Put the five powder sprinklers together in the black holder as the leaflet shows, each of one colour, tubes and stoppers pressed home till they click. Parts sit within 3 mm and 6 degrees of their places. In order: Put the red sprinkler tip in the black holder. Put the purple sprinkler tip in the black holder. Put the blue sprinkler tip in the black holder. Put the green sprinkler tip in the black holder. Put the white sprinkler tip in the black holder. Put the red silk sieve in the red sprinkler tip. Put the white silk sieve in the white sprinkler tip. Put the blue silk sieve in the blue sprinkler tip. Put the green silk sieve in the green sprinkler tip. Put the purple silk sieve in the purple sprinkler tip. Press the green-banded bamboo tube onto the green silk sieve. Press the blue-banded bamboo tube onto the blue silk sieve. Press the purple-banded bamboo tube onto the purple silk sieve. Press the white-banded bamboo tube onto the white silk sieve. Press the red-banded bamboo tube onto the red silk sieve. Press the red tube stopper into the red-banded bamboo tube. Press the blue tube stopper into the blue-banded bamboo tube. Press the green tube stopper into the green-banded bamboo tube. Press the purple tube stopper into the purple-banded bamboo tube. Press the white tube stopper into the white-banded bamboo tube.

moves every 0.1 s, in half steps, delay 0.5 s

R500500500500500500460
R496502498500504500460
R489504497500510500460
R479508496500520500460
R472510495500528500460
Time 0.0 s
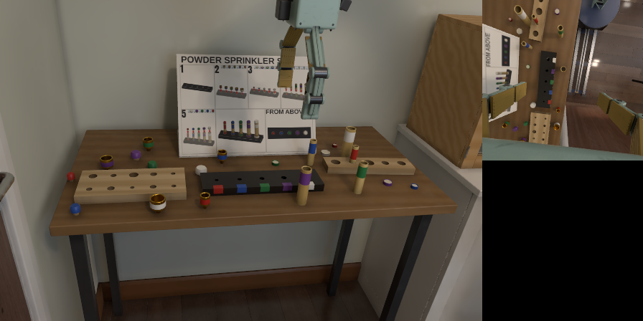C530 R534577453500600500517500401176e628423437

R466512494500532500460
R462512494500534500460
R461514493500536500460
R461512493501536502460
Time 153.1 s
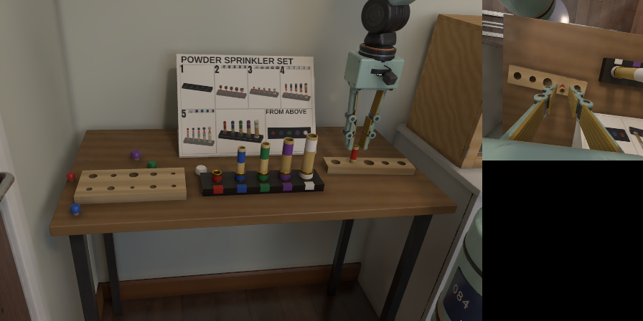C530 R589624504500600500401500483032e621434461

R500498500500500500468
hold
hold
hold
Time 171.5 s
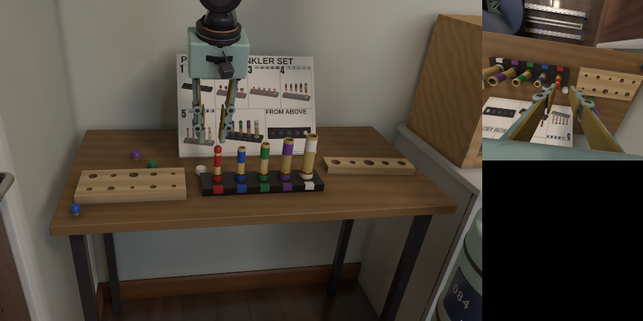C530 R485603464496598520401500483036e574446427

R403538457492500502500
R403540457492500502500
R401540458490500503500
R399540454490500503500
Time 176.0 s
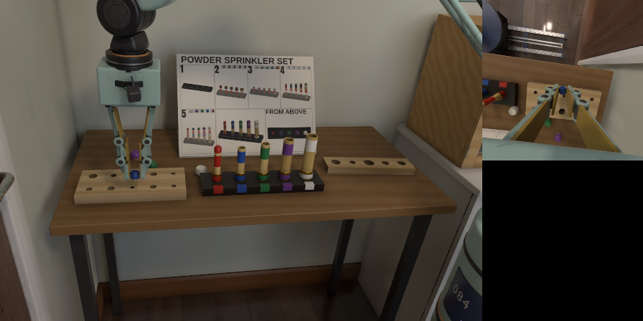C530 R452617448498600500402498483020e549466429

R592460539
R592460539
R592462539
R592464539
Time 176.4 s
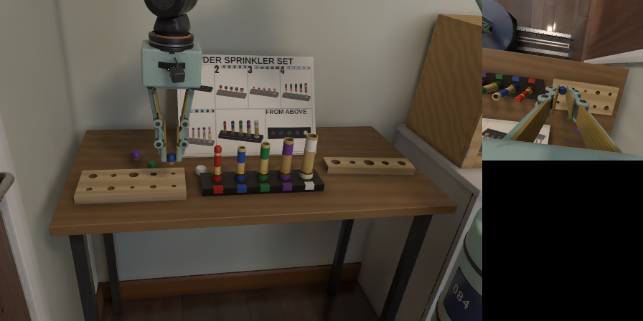C530 R471609456498600500402498483020e564454432

R587472538
R571492531
R551514524
R527534514
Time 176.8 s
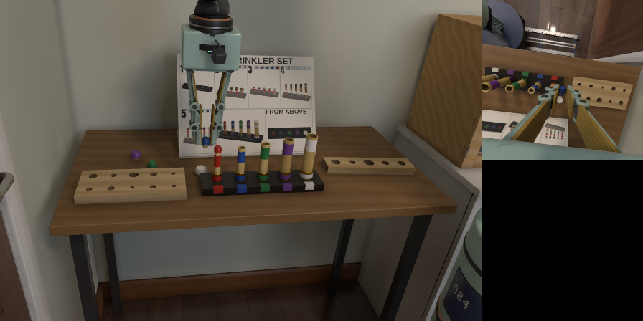C530 R490601464498600500402498483020e580444434

R511540507
R504532502
R501518502
R500504500
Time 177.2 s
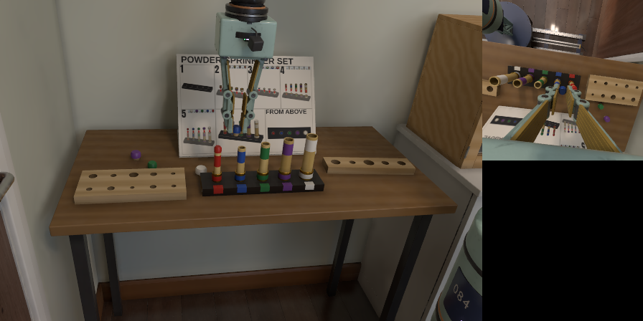C530 R506599470498600500402498483020e590438436

hold
hold
hold
R500502500
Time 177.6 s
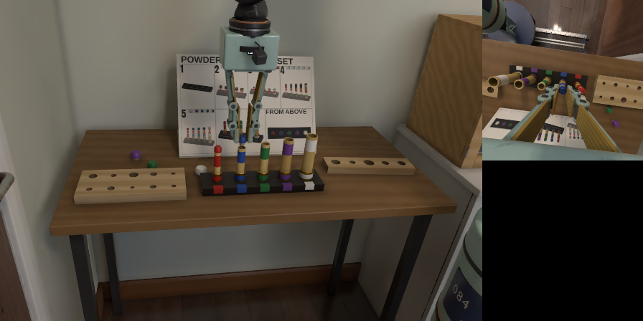C530 R507605471500600500402500483020e587441438

R501506502
R501508502
R500508500
R500508500
R500510500
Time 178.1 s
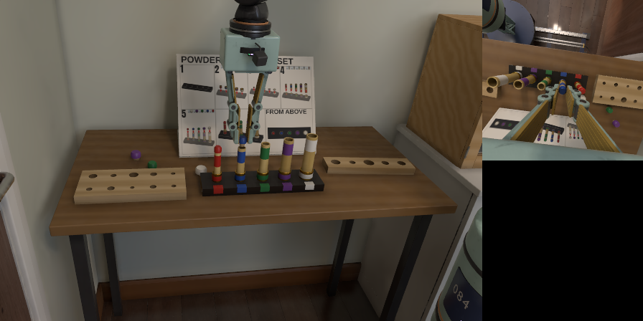C530 R507605471500600500402500483020e587441438

R500510500
R502510499
R502508499
R500508500
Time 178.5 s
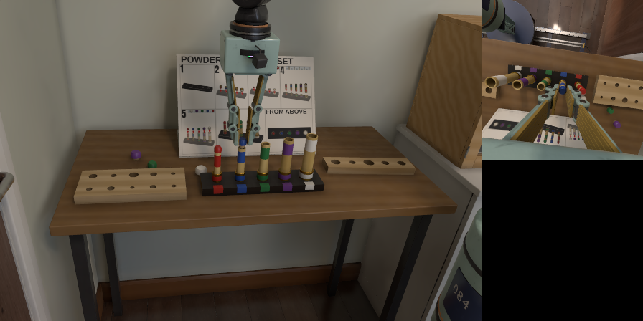C530 R507607472500600500402500483020e586441438

hold
R500504500
hold
hold
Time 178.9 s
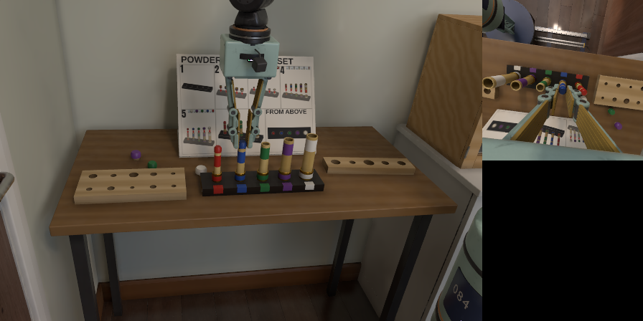C530 R507609472500600500402500483020e585442439

R500500500
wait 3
R500500500500500500515
R500500500500500500513
hold
hold
R500494500
R500476500
R496460500500500500506
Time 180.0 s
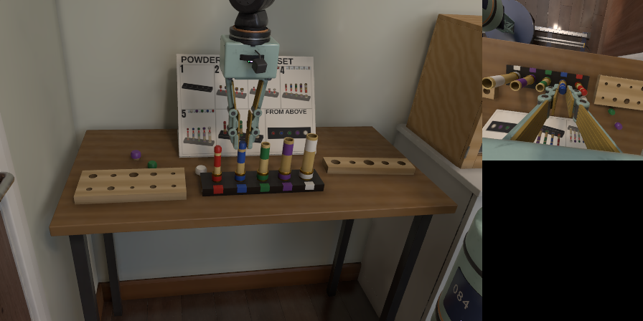C530 R507609472500600500402500483028e585442439

R486450504
R468458509
R447482512
R424512516
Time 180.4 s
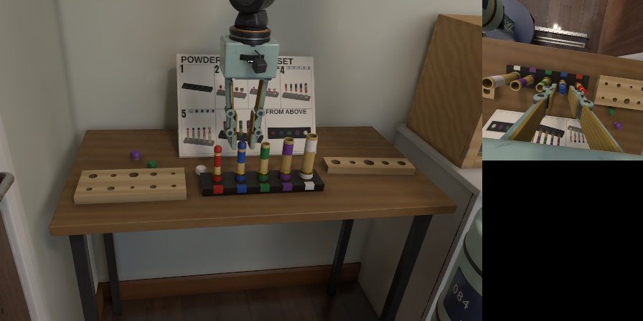C530 R507608472500600500402500483033e586441438

R408532521
R403540524
R398542524
R398544524
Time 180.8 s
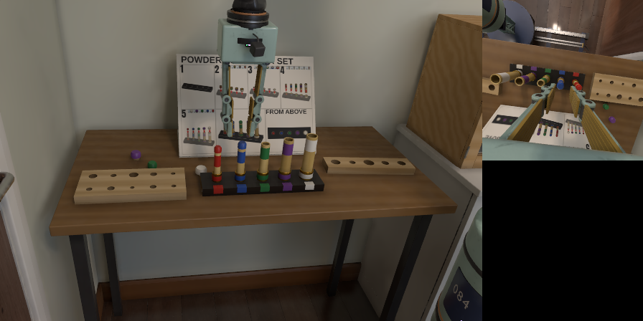C530 R503599473499600501402500483039e586441438

R397542523
R397542523
R399542522
R406546522
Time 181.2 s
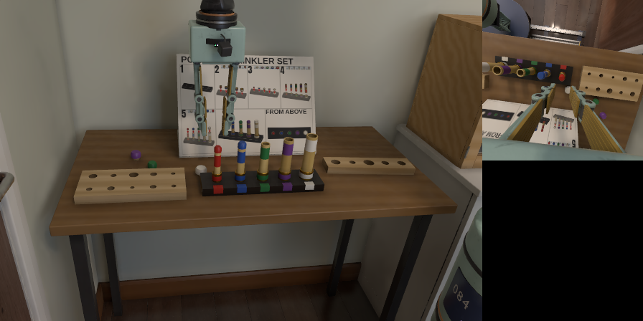C530 R485605477502600500402502483039e569452443

R419552519
R437558516
R466558508
R486548504
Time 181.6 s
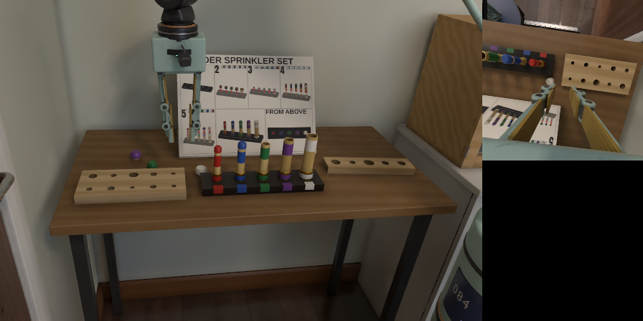C530 R463613482502600500402502483039e553467448

R497530502
R500514500
hold
hold
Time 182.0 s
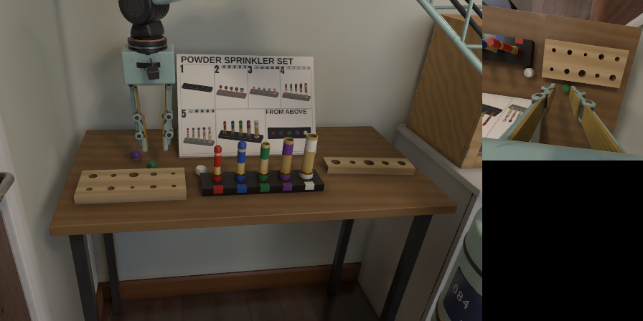C530 R448624485502600500402502483039e541480451

hold
R501514502
R502528503
R500532504
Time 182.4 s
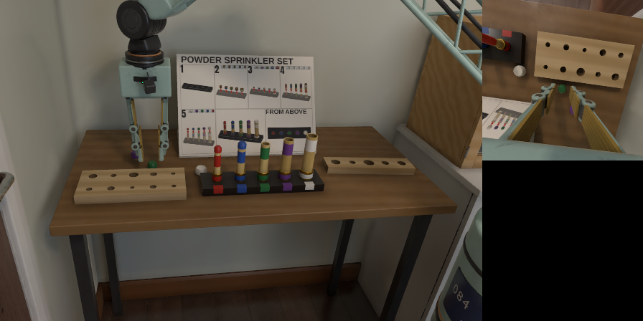C530 R448629485501600500402501483039e540481451

R499524503
hold
R500504500
hold
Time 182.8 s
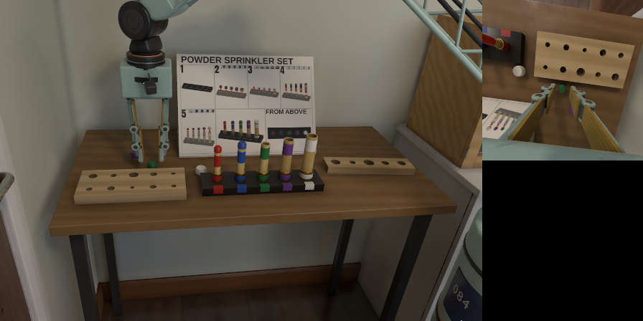C530 R448631485500600500402500483039e540482451

R500500500500500500461
hold
hold
hold
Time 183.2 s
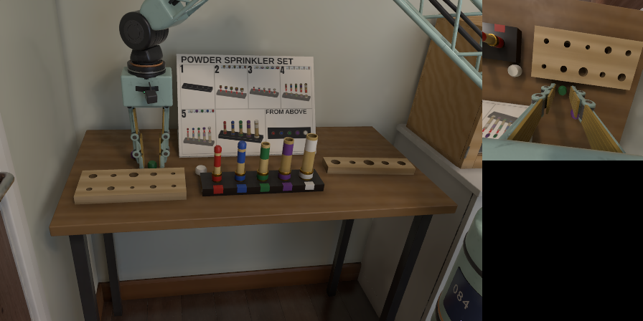C530 R448635486500600500402500483039e539484452

hold
hold
hold
hold
R504480500
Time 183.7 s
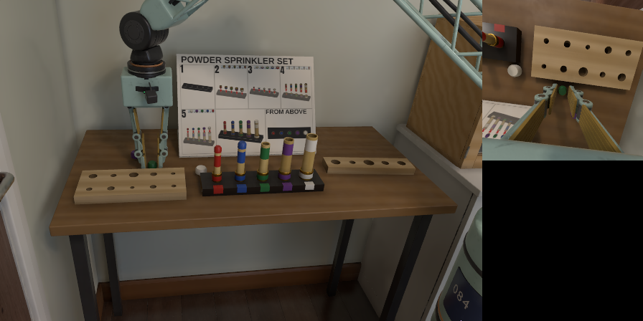C530 R448635486500600500402500483024e539484452

R511460498
R535440496
R558438492
R583438487
R594444482
R600450481
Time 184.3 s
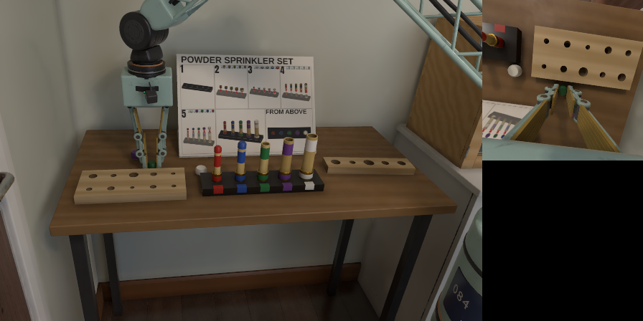C530 R448633486500600500402500483023e541481451

R598450482
R599452484
R600452486
R600450486
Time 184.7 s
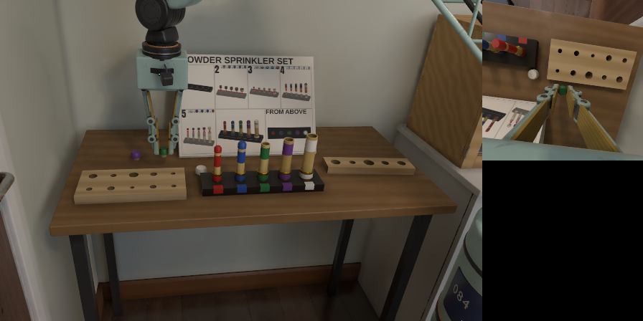C530 R461621484498600501402498483023e555465448

R599448484
R599448484
R599450484
R596454486
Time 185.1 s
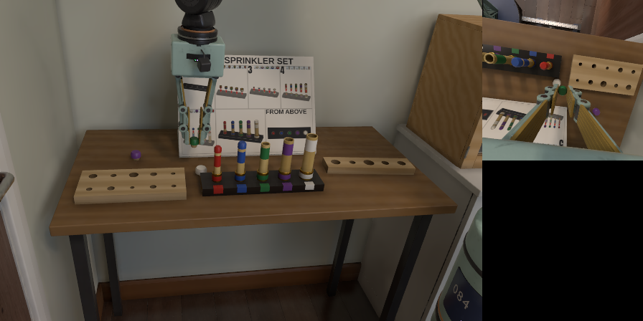C530 R482610480498600501402498483023e572451444

R589462486
R570488489
R551516491
R528540496
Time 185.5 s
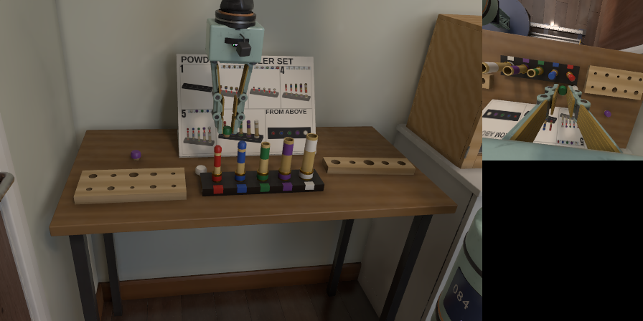C530 R503600477498600501402498483023e590439438

R511546498
R503536501
R500518500
R502504499
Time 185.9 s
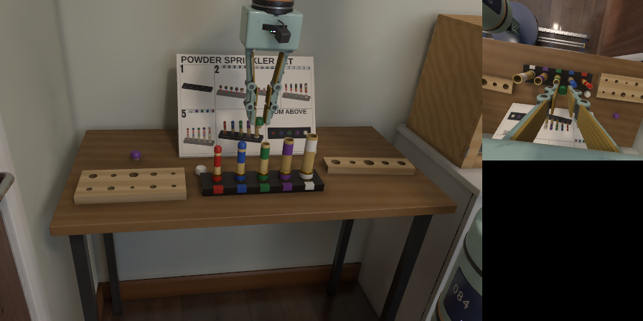C530 R520594474498600501402498483023e602433435

hold
R500500500
hold
hold
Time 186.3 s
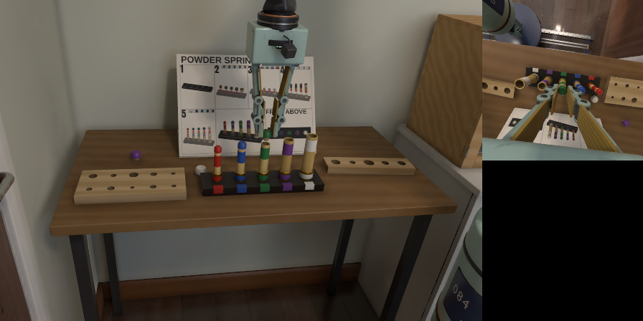C530 R522602474501600500402501483023e598435437

R501504502
R499506503
R499508503
R500508500
